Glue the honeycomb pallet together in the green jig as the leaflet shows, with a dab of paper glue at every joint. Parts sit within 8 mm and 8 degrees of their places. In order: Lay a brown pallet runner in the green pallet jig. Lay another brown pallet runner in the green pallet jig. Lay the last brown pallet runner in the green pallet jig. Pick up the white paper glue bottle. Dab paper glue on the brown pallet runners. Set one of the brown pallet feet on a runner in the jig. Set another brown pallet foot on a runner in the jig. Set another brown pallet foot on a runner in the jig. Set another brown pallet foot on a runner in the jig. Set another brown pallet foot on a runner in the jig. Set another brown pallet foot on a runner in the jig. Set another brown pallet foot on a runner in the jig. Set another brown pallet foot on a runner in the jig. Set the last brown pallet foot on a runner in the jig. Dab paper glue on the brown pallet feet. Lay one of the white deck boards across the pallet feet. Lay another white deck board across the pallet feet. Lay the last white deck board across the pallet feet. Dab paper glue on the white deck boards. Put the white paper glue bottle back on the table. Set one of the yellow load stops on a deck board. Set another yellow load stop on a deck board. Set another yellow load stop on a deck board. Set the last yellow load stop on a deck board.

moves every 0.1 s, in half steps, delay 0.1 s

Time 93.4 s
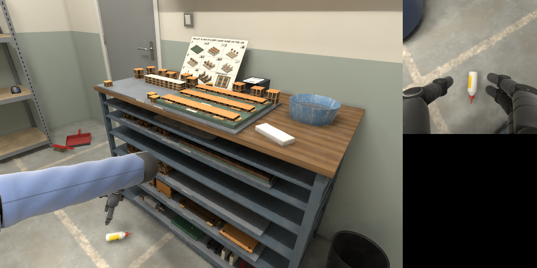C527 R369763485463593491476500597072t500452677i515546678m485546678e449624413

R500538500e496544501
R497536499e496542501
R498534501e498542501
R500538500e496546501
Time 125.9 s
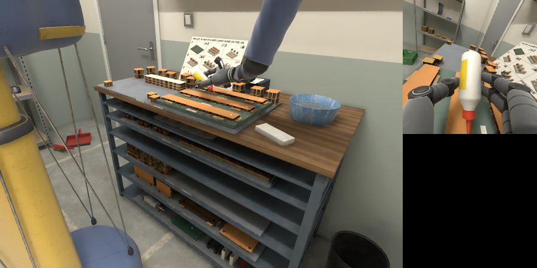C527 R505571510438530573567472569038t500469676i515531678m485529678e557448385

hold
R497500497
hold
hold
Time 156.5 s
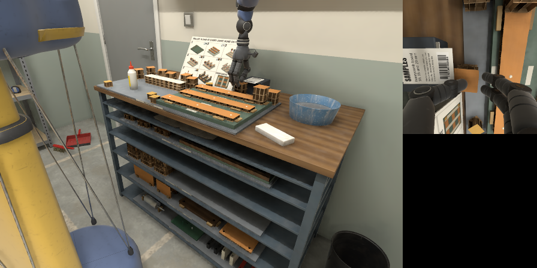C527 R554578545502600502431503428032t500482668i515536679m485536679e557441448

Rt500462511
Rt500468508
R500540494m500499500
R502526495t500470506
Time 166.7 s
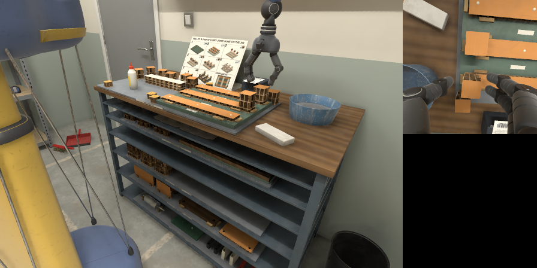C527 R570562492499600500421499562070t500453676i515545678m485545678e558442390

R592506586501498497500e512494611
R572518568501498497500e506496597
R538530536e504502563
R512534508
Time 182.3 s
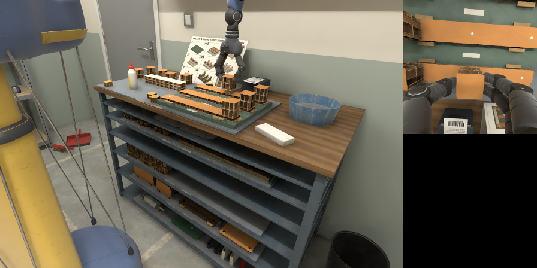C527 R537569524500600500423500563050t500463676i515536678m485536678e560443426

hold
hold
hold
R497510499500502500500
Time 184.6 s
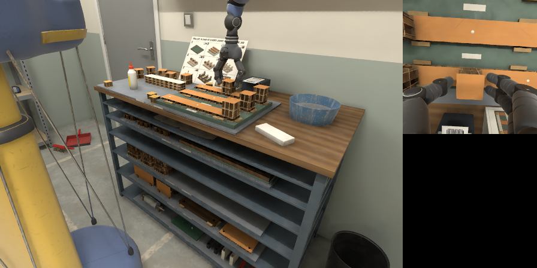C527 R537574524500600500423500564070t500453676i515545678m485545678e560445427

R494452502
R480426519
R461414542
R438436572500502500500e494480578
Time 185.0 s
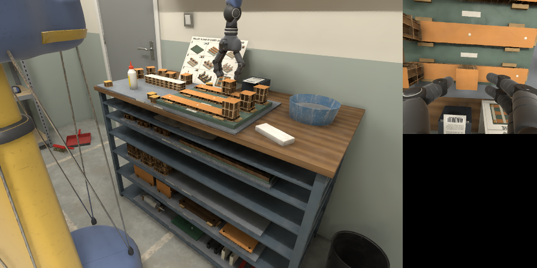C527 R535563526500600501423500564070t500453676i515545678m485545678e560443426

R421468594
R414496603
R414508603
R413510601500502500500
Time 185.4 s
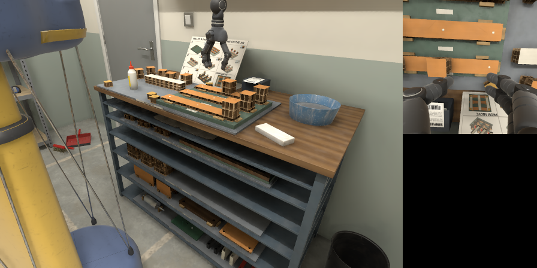C527 R519558545500600500424500565070t500453676i515545678m485545678e557440446

R413508601
R411510602e450478630
R411510602502502499500e443472628
R414506603
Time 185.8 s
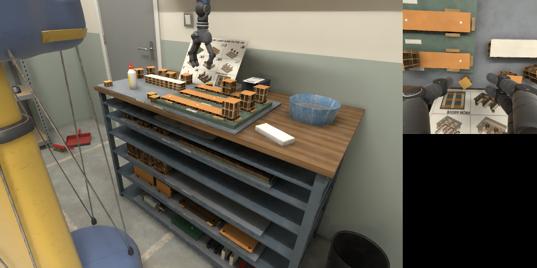C527 R504561564500600500424500565070t500453676i515545678m485545678e548441472

R414514599
R415514601
R423514593502502499500e431516596
R445522563
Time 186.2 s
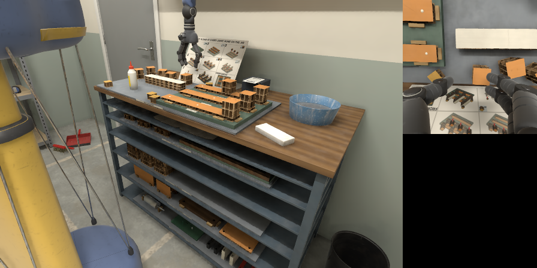C527 R484564589500600500425500566070t500453676i515545678m485545678e534441496

R472526528
R491520506
R497508499
hold
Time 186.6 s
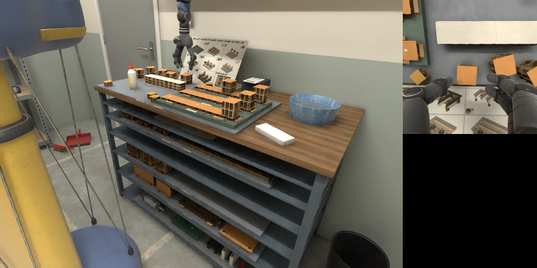C527 R479569595500600500425500567070t500453676i515545678m485545678e527444506

R497498497500500500500
hold
R497498499
hold
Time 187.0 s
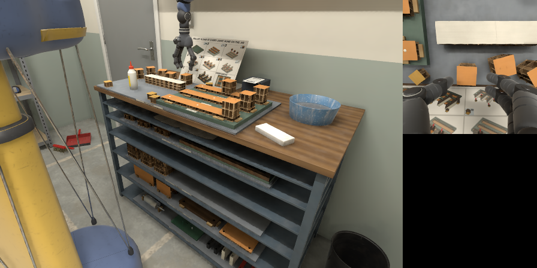C527 R478569595500600500425500567070t500453676i515545678m485545678e527444506

hold
R499496496
R500496496
R499496496
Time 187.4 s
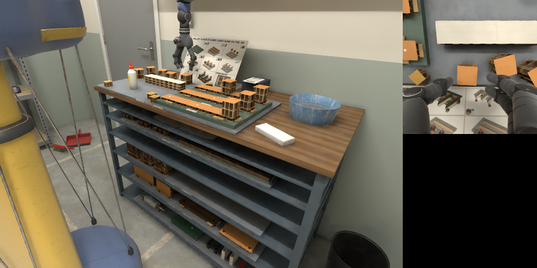C527 R479570595500600500425500567070t500453676i515545678m485545678e527444506

hold
hold
hold
R500510496
R503526492
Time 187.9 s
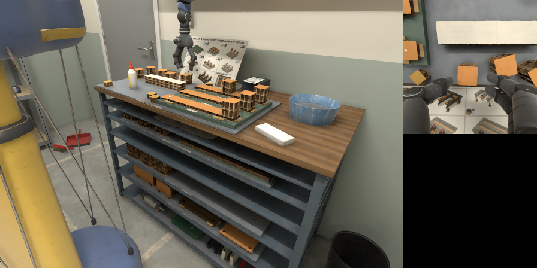C527 R479570595500600500425500567070t500453676i515545678m485545678e527444505

R505544491500498500500
R506552493
R503544497
R499530496
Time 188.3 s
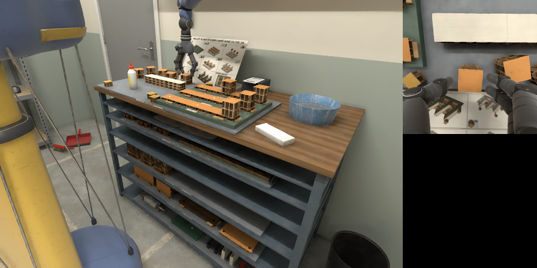C527 R481579593500600500425500566070t500453676i515545678m485545678e527449505

R497512497
hold
R497496499
Rt500504500i500496500m500496500
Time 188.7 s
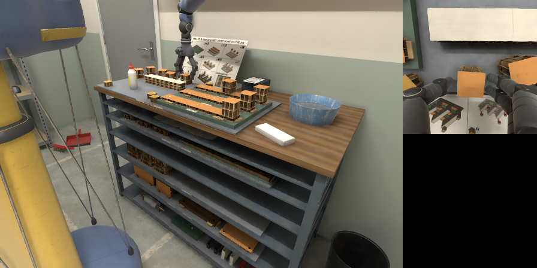C527 R481582593500600500425500566070t500453676i515545678m485545678e527452505

Rt500512500i500489500m500489500
R497498499t500508500i500494500m500494500
Rt500502500i500498500m500498500
Rt500499500i500496500m500496500
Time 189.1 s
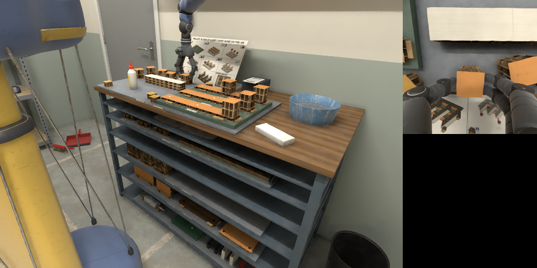C527 R481582593500600500425500566056t500461676i515539678m485539678e527452505

Rt500513498i500490499m500491499
Rt500526493i500481496m500481496
Rt500534488i500476493m500476493
Rt500528491i500479494m500479495
Rt500525492
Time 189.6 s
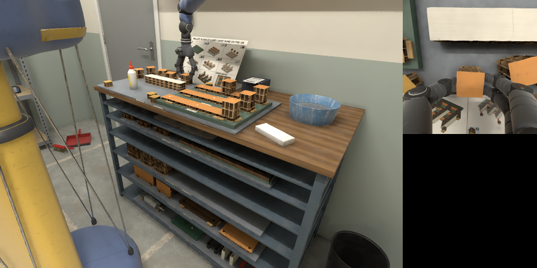C527 R481582593500600500425500566050t500464676i515536678m485536678e527452505

Rt500522494i500481496m500481496
Rt500520495i500483496m500483496
Rt500519495i500484496m500484496
Rt500518496i500485497m500485497
Rt500517496m500486497
Ri500486497
R496496500t500517496m500487497
Rt500516496i500487497
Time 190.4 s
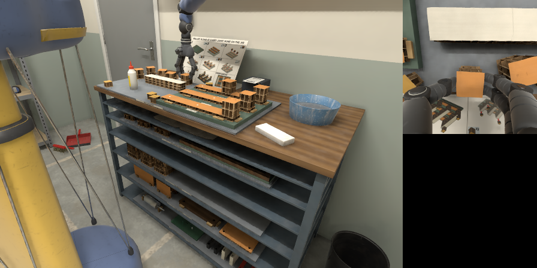C527 R481582593500600500425500566051t500463676i515536678m485536678e527452505

hold
hold
R497478499e499490503
R500456494e507474495
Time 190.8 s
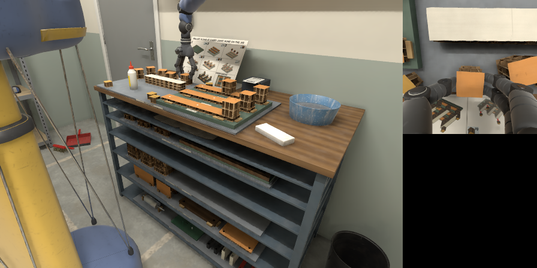C527 R480582593500600500425500566051t500463676i515536678m485536678e527452505

R509430473
R518420443
R532430414
R541458391498498501500
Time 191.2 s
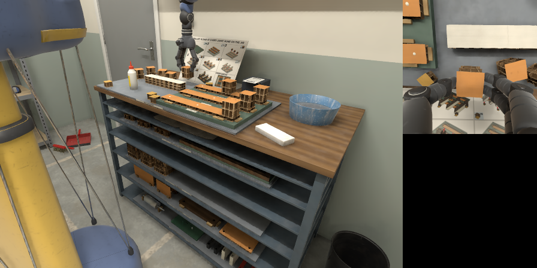C527 R483568586500600501425500566051t500463676i515536678m485536678e532444499

R545478381e560486403
R545488381e556492398
R544494379
R544494379498498501500
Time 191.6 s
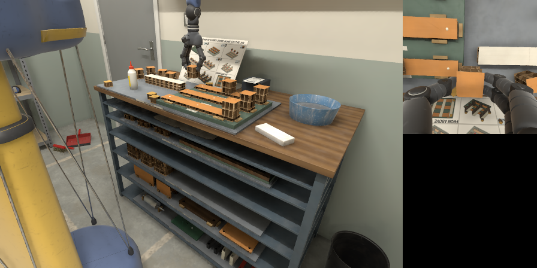C527 R493565562500600501424500565051t500463676i515536678m485536678e545441478

R544494379e545498381
R542494380e539494381
R543494382e532498382
R545494381498498501500e528502377
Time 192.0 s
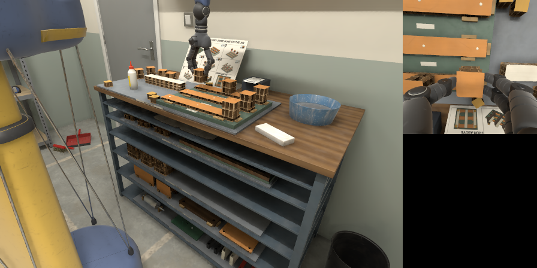C527 R503564537500600501424499565051t500463676i515536678m485536678e555440453

R545492381
R543496382
R543498386499498498500
R540506394
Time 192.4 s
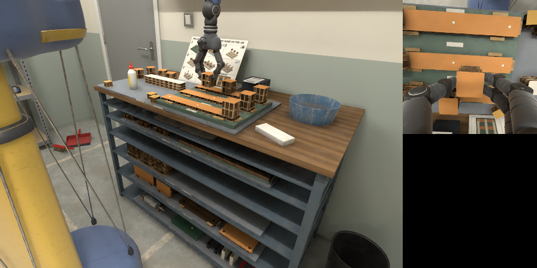C527 R513563513500600501423499564051t500463676i515536678m485536678e560441426

R524518430
R508528471
R501524497
R496512501
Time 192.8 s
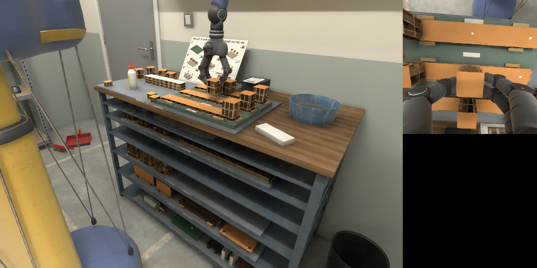C527 R518568501500600500422500563051t500463676i515536678m485536678e560442410

R497502499
hold
hold
hold
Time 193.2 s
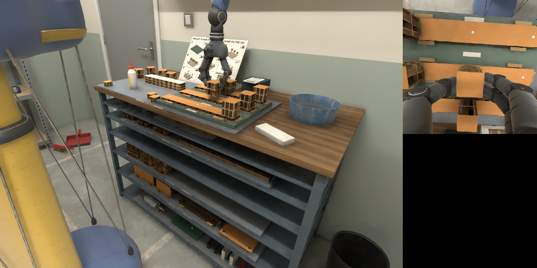C527 R518569501500600500422500563051t500463676i515536678m485536678e560443410

R496510501500502500500
R496522501
R498524501500502500500
R498516501
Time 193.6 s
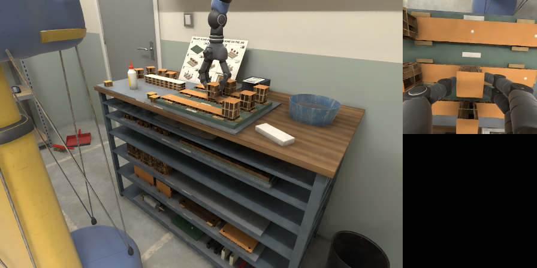C527 R518572501500600500423500564051t500463676i515536678m485536678e560444411

hold
R497500497
hold
hold
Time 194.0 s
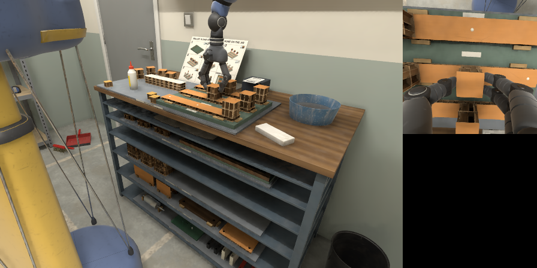C527 R518574501500600500423500564050t500463676i515536678m485536678e560444412

R497498499
hold
hold
hold
R497496499
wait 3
Rt500511497i500491498m500491498
R497498497t500503500i500497500m500497500
Rt500499500i500501500m500501500
Rt500498500i500502500m500502500
Rt500497500i500503500m500503500
Rt500496500i500505500m500504500
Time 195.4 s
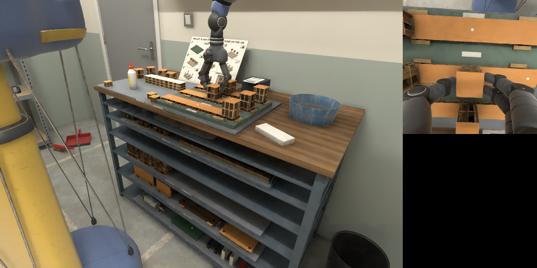C527 R518574501500600500423500564054t500461677i515537678m485538678e560444411

Rt500493500i500508500m500508500
Ri500506500m500506500
hold
hold
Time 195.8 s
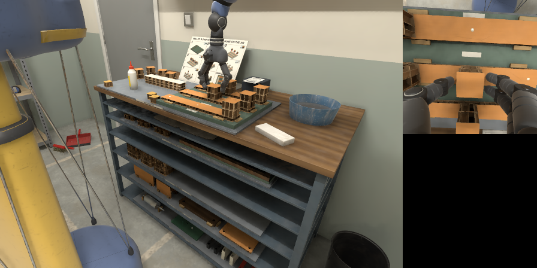C527 R519574501500600500423500564068t500454677i515545678m485545678e560444411

R497492499i500501500
R497474499
R493450505
R481424523500498500500
R465416548500496500500
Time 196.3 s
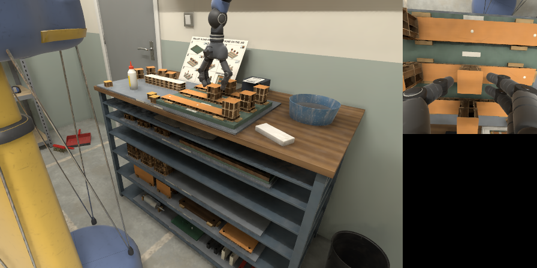C527 R518569501500600500423500564069t500453677i515545678m485545678e560443410

R448438581498492501500
R436468605497490499500e495486633
R428492617497490499500e484488649
R427502615500490500500e481496641
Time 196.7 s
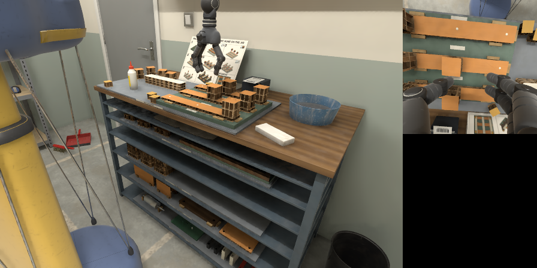C527 R509557516500600500420500560069t500453677i515545678m485545678e560440428

R426508611500490500500e474502635
R429508608502490499500e466506630
R428504611502490499500e459504628
R427506613502490499500
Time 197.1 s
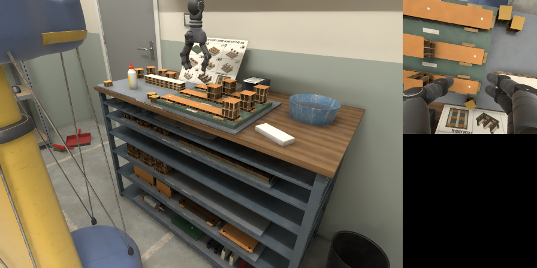C527 R494559540500600499416500555069t500453677i515545678m485545678e554440458

R427510613502490499500
R427508615503490501500
R432506609503490501500
R433506607502490499500e429470612
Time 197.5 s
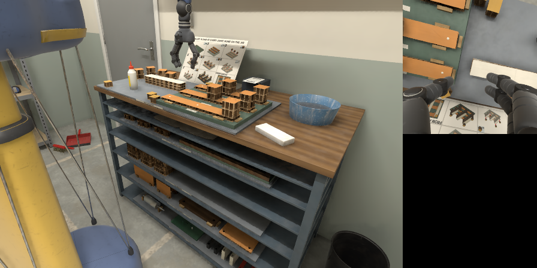C527 R479561565500600499412500548069t500453677i515545678m485545678e542441484

R432506609502490499500e422468613
R427504615502492499500e416492607
R427512609502492499500e417518595
R435512601502490499500
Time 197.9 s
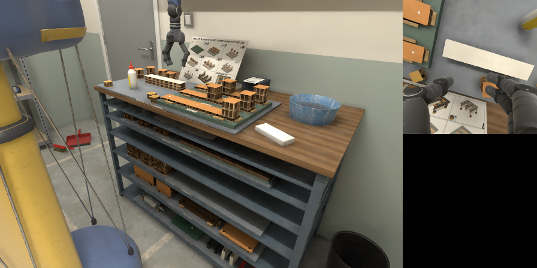C527 R465563588500600499409500542069t500453677i515545678m485545678e525438508

R456518569
R478526532
R496522506
R499510498
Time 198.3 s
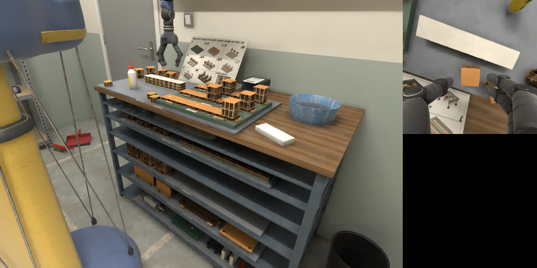C527 R455568603500600499408501538069t500453677i515545678m485545678e513441520

hold
hold
hold
hold
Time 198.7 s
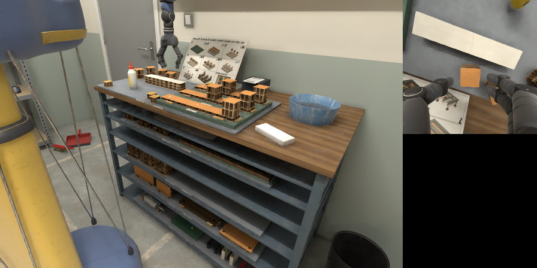C527 R455569603500600500408500538070t500453677i515545678m485545678e512442521

R497510499502498499500
R497526499
R497544499
R496552501e488532507
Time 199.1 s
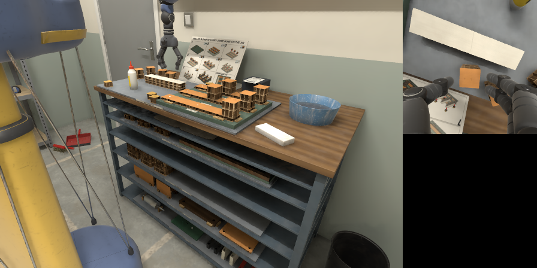C527 R455572604500600500407500537070t500453677i515545678m485545678e512444521

R498544501e487526510
R497530499
R497512499
R497502497
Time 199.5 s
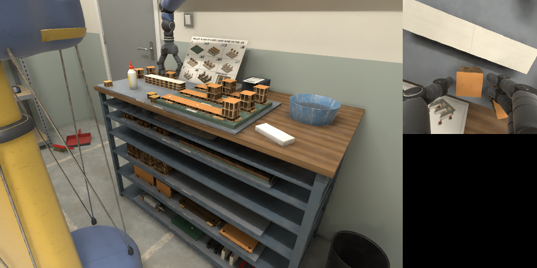C527 R455582604500600500407500537070t500453677i515545678m485545678e510449522

hold
Rt500504500i500496500m500496500
Rt500511500i500489500m500489500
R497498499t500508499i500494500m500494500
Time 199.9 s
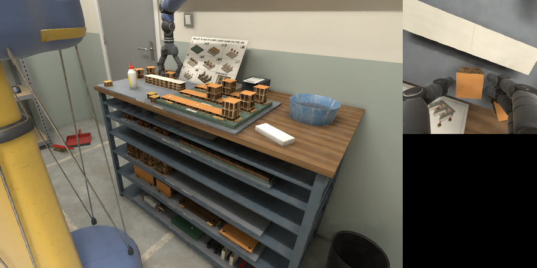C527 R455582604500600500407500537069t500454677i515545678m485545678e510449522

Rt500502500i500498500m500498500
Rt500502500i500498500m500498500
Rt500515497i500488498m500489498
Rt500527492i500479495m500479495
